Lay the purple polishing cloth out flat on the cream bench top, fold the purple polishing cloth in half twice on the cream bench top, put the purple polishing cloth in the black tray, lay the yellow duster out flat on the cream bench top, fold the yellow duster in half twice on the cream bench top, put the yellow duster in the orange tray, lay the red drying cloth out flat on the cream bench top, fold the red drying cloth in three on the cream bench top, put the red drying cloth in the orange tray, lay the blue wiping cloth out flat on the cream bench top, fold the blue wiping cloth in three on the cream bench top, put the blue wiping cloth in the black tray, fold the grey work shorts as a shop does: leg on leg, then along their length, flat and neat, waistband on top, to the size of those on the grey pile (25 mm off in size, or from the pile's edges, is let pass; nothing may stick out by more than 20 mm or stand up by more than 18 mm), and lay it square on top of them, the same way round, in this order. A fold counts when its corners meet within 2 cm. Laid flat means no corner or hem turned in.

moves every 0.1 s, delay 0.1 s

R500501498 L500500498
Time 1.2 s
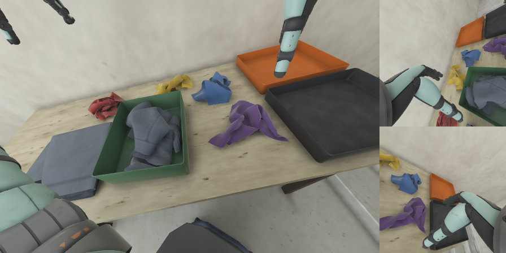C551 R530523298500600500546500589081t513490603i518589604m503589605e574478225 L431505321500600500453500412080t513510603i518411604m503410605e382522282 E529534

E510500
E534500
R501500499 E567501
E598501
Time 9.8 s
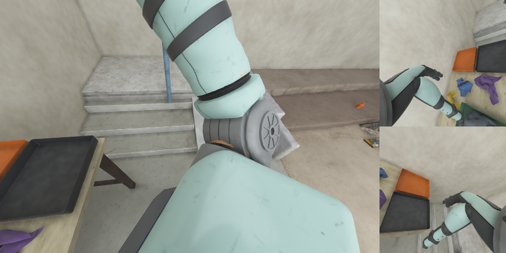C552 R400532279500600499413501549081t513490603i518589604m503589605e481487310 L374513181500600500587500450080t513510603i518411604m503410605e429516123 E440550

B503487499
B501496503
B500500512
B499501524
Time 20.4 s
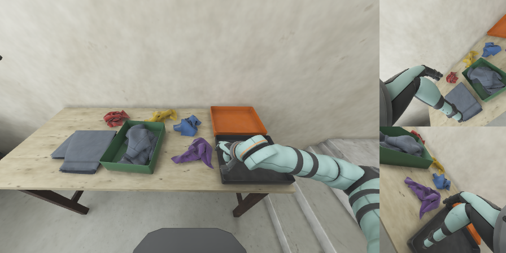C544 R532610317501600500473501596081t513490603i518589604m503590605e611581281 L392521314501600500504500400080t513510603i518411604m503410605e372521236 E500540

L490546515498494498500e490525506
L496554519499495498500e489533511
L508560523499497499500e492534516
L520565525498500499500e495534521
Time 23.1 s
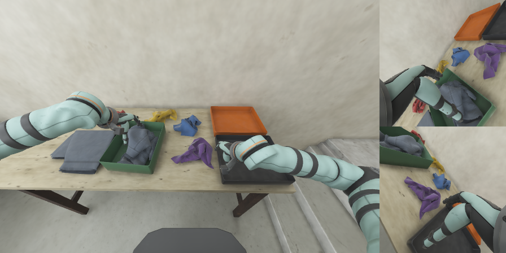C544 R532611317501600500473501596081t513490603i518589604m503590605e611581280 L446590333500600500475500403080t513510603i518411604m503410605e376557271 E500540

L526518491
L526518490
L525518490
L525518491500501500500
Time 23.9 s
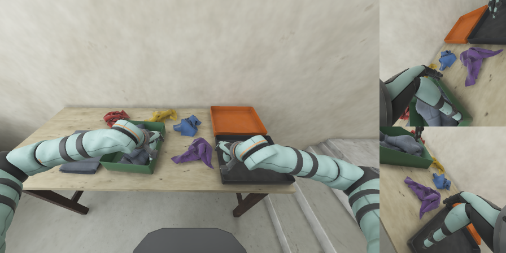C544 R532611317501600500473501596081t513490603i518589604m503590605e610581280 L467606326500600500474500403080t513510603i518411604m503410605e388571284 E500540

L507505496
L502502498
hold
hold
R499505503500503500500t500502501i500498501m500497500 L502506503500498500500t500498501i500502501m500503500
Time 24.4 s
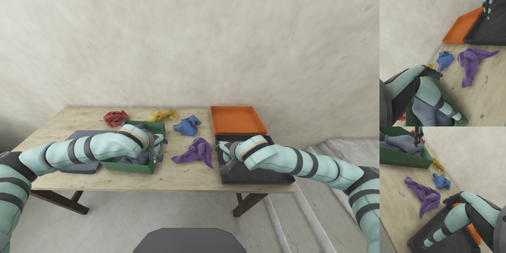C544 R532611317501600500473501596081t513490603i518589604m503590605e610581280 L470608325500600500474500403080t513510603i518411604m503410605e391573285 E500540

R498511507500506500500t500508501i500492501m500492500 L504512507500496500500t500492501i500508501m500508500
R496517511500510500500t500511501i500489501m500488500 L505519511500494500500t500489501i500511501m500512500
R495521514500513500500t500513500i500488500m500488500 L507524514501492500500t500487500i500512500m500512500
R495522515501514500500t500504500i500499500m500499500 L508525516501491500500t500496500i500501500m500501500
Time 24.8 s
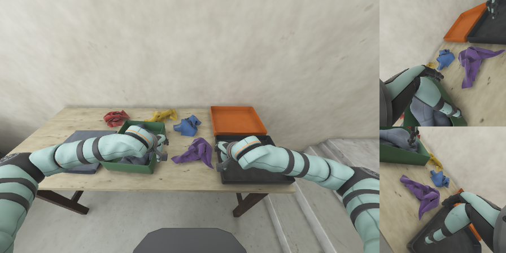C544 R531615321501600499482501598072t513497605i518581606m503582605e607584282 L471613328500600499480499402072t513503605i518419606m503418605e394577287 E500540

R496522515501514500500t500518500i500489501m500494500 L508525516501491500500t500482500i500511501m500506500
R495522516501514500500t500504500i500496500 L508525517501491500500t500496500i500504500
R495522516501514500500t501514499i500492500 L508526517500492500500t501486499i500508500
R496521513501511500500t500496500i500501499 L507524514501494500500t500504500i500499499
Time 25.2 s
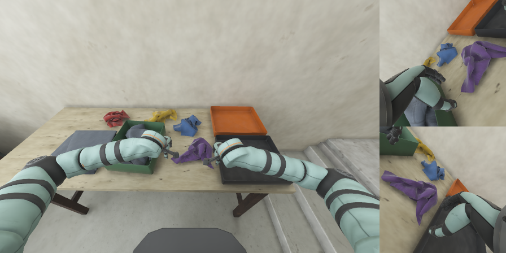C544 R529625328500600499504501600049t513511605i518571606m503574605e599591284 L475624336500600500493500400049t513489605i518429606m504426605e402584289 E500540

R497521509500508501500 L506521510501495500500
R498519505 L503519506
R499517503501501500500 L501517504
R500517501 L500517503
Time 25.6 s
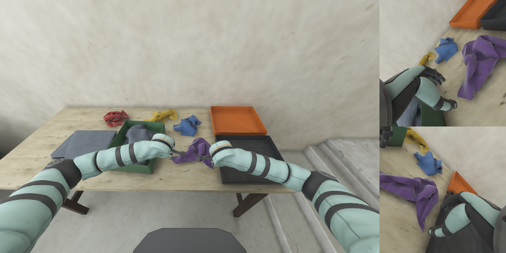C544 R528634333500600499516501599051t513508605i518572605m504572605e594595284 L477634341499600500501500400051t513492605i518429605m504428605e408589289 E500540

R500517501 L500517502
R500517501 L500517502
R500516500 L500517502e503503500
R500514500 L501514501
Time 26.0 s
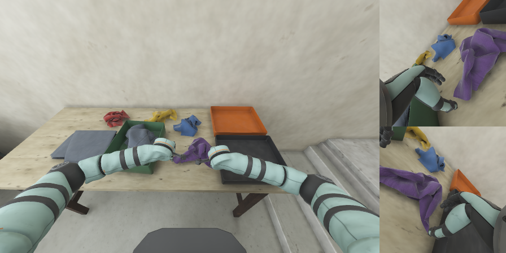C544 R528641334500600499516501599052t513507605i518572605m504572605e593598282 L477641343500600500501500400052t513493605i518428605m504428605e409592288 E500540

R500510500 L501509501
R501505500 L500505500
hold
R500501499
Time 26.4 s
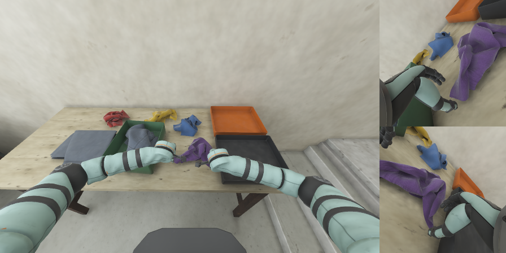C544 R528645334500600500516500599052t513507605i518572605m504572605e593599281 L478645343500600500500500400052t513493605i518428605m504428605e410593288 E500540

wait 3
R500500499
hold
R500500499
hold
hold
R499506499 L500506500
R498511499 L500511500
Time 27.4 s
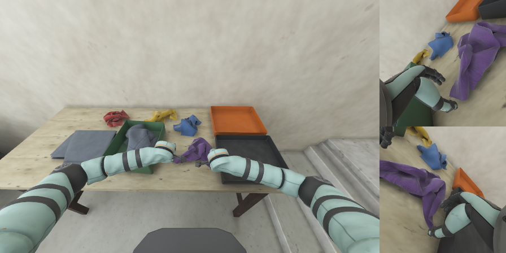C544 R528645334500600500516500599052t513507605i518572605m504572605e593599281 L478645343500600500501500400052t513493605i518428605m504428605e410593288 E500540

R498512499e497501501 L500512500
R498512499 L500512500
L500508499
R500503499
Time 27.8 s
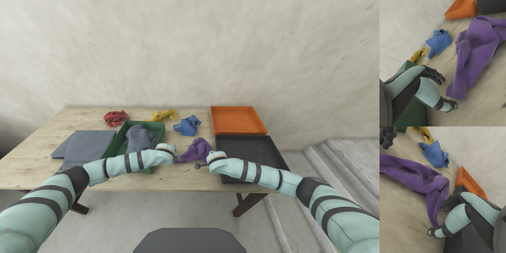C544 R527650334500600500516500599052t513507605i518572605m504572605e592600281 L478650344500600500501500400052t513493605i518428605m504428605e411595287 E500540

R500501499
hold
hold
R500502499 L500501499
L500502499
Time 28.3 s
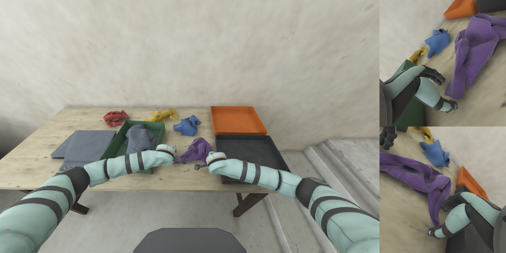C544 R527650334500600500516500599052t513507605i518572605m504572605e592600281 L478651344500600500501500400052t513493605i518428605m504428605e411595287 E500540

R500503499 L500503499
R500503499 L500503499
R500503499 L500503499
R500503500 L500503499
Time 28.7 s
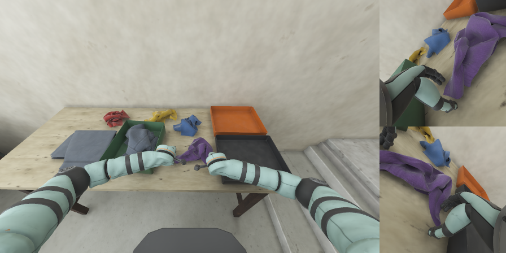C544 R527652334500600500516500599052t513507605i518572605m504572605e591600281 L478652343500600500501500400052t513493605i518428605m504428605e411595287 E500540

R500503500 L500503500
R500502499 L500503500
L500502499
R500501499
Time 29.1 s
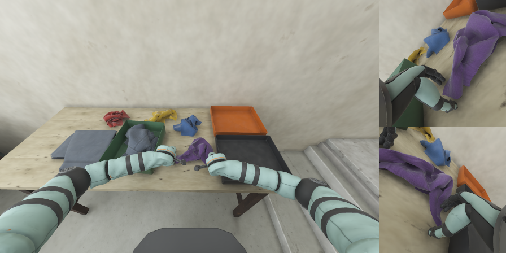C544 R527652334500600500516500599052t513507605i518572605m504572605e591601281 L478653344500600500501500400052t513493605i518428605m503428605e412596287 E500540

hold
Lt500501499
Rt500501500i500497500m500497500 Lt500499499i500503500m500503500
Rt500503500i500495500m500495500 L500502499t500496500i500505500m500505500
Ri500495500m500495500 Lt500494500i500505500
Rt500503500i500495500m500495500 Lt500494500i500505500m500505500
Rt500503500i500495500m500495500 Li500505500m500505500
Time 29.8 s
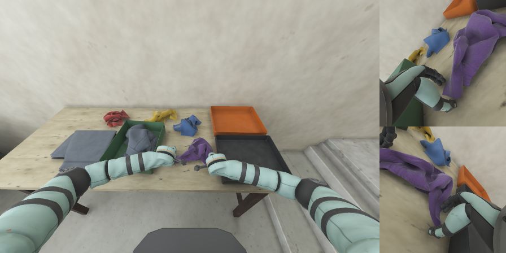C544 R527653334500600500516500599046t513509605i518568605m504568605e591601281 L478653344500600500501500400046t513490604i518432605m503431605e412596287 E500540

Rt500503500i500495500m500495500 L500503499t500496500i500505500m500505500
Rt500504500i500495500m500495500 Lt500496500i500505500m500505500
Rt500504500i500495500m500495500 Lt500496500i500505500m500505500
Rt500505500i500495500m500495500 Lt500496500i500505500m500505500
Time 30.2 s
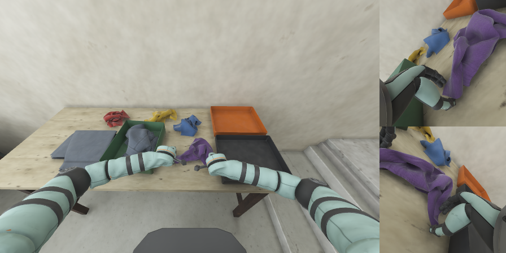C544 R527652334500600500516500599037t513513605i518562605m504562605e591601281 L478653344500600500501500400038t513487604i518436605m504437605e412596287 E500540

Rt500505500i500495500m500495500 L500503499500500500500t500496500i500505500m500505500
R500502500t500506500i500495500m500495500 Lt500496500i500506500m500505500
R500503500t500506500i500495500m500495500 Lt500495500i500506500m500505500
R500503499t500506500i500495500m500495500 Li500506500m500505500
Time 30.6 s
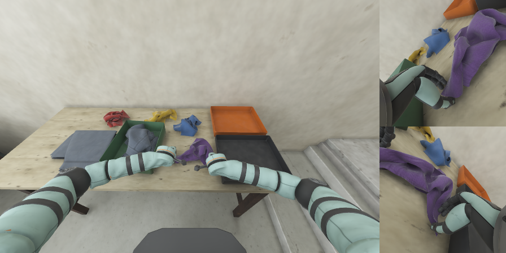C544 R527653334500600500516500599025t513518605i518556605m504555605e591601281 L478653344500600501501501400030t512484605i518439606m504443605e412596287 E500540

R500504499t500506500i500495500m500495500 Lt500495500i500507499m500505500
Rt500506500i500494500m500495500 Lt500495500i500508499m500505500
R500503498t500507500i500494500m500495500 Lt500495500i500508499m500505500
Rt500507500i500494500m500495500 Lt500495500i500505500m500505500
